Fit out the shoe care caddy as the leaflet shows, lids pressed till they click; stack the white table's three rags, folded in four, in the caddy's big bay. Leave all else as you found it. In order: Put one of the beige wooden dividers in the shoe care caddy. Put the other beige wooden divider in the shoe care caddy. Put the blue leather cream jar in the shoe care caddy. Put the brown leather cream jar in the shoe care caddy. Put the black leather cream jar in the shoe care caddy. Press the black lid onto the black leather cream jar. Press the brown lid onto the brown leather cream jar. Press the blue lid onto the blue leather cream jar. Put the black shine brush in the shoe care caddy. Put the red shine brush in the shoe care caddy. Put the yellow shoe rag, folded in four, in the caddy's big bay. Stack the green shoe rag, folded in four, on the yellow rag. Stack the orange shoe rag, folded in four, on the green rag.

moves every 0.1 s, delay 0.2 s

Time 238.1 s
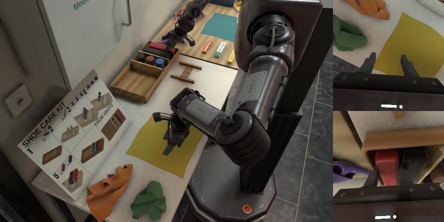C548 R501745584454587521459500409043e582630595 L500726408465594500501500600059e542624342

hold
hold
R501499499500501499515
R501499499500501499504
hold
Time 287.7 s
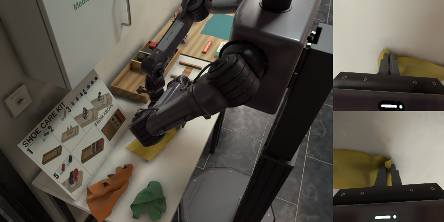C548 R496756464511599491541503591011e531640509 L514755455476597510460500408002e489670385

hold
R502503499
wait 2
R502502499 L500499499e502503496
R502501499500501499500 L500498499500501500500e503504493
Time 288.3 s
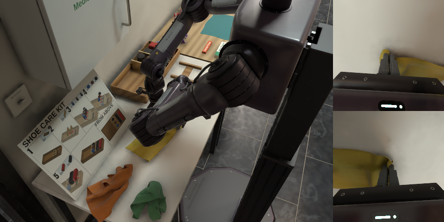C548 R496756463511599491541503591003e530640508 L514755455476597510460500408002e489670385

R502497500500503499500 L500496498500503500500
R502493500501504498500 L500493497500505499500
R502489501501506498500 L499491497500506499500
R502486501500507498500 L499490496499507500500
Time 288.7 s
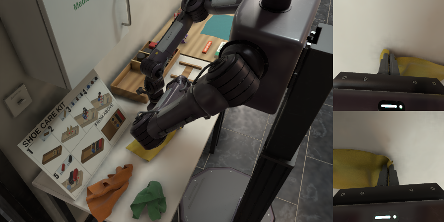C548 R496755463512599491543503590003e530640508 L514754454477597510458500409002e490671383

R502485502500507498500 L499488496499507500500
R502484502500508499500 L499486497499508500500
R504483502499509499500 L499485497498509500500
R505483503498510500500 L500484498497510500500
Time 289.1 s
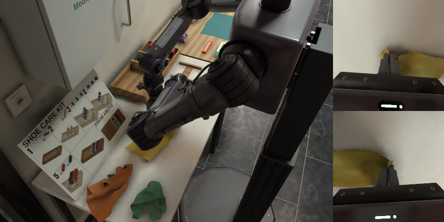C548 R496750464514599490552501586003e531637511 L513750453479597512449500414002e487669381

R505482504497511501500 L500483498497511501500e493492508
R505481504497511501500 L500482498497511502500e489487512
R506482504497511501500 L500481498497511501500e487482514
R505482503497511501500 L500481498497511501500e485476516
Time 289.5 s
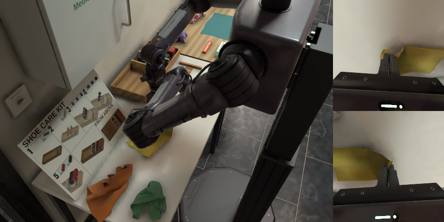C548 R498742465512598486564503577003e535635518 L512743452480597512436497423002e485666382

R505482503497511501500 L500482498496512502500e484471519
R505482504497512502500 L499482499496512502500e485469520
R504482504497512504500 L498483500496512503500e485467520
R504483504497512505500 L496483500496512504500e489467521
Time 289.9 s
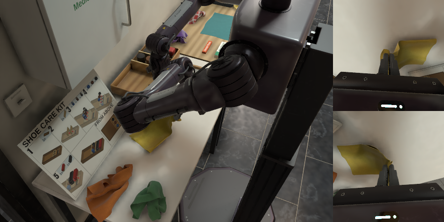C548 R500734466507598480576508564003e541632527 L512734451480597511424492436002e478656389

R504483504496513505500 L496482500496512505500e492469520
R504483504496513505500 L496482500496513505500e495469519
R504483504496513505500 L495483501497513506500e497470518
R504483504497513505500 L495483501497513506500e498471516
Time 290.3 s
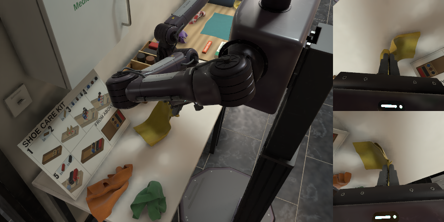C548 R501727469496597474586516548003e551630536 L510727451476597510414484452002e473642399

R503483504497513506500 L495483501496513505500e500470515
R503482504497512506500 L495483501496513505500e502470514
R503484505497512506500 L494483502497512506500e502470513
R501484505497512507500 L493484503498512507500e503470513
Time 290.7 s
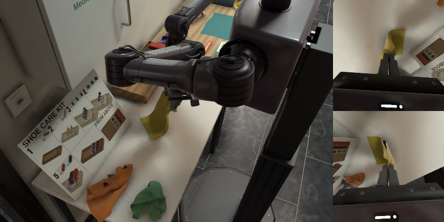C548 R502719471482594472592526528003e561629543 L508719452470595510408474472002e473628406

R500485504498512507500 L492485504499512507500e505470512
R500486505499513507500 L492486505499512507500e507470511
R500486505500513508500 L491486505499512508500e508470510
R499485505500512508500 L490485505499512508500e509470508
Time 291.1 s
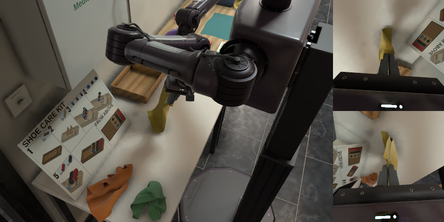C548 R503712474468591472593536510003e572628547 L504712454463592513407464490002e475614413

R499486505499512508500 L491486505500512507500e509470505
R499486505499512508500 L491486505500512508500e511470506
R498485506500512508500 L490485506499512508500e511473505
R497485507500511509500 L488485508499512508500e508480501
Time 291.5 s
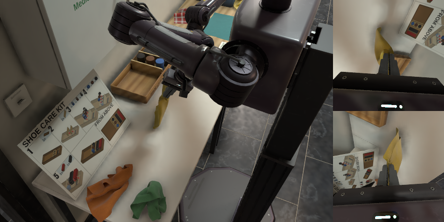C548 R502706476453586479588547491003e580628549 L500706457456587520412453508002e479601417

R493486508501511509500 L485486510501511509500e504486498
R491486509502510509500 L483487511502510510500
R490487509502509509500 L483487510501509509500
R492489508501507508500 L487489509501507507500
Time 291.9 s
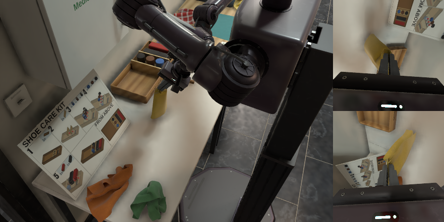C548 R501700480439579489578558477003e585627550 L494700461449581529422442523002e483591418

R496493504501505505500 L492493505501505505500
R499496501500502503500 L497497501
R499498499
L500499499
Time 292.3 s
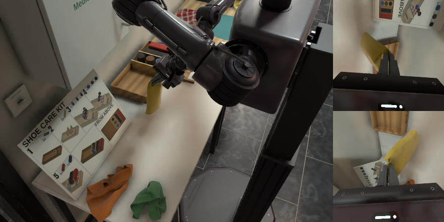C548 R497695484430572498569566470003e588628550 L488695465444575536431434531002e484588417

hold
hold
hold
hold
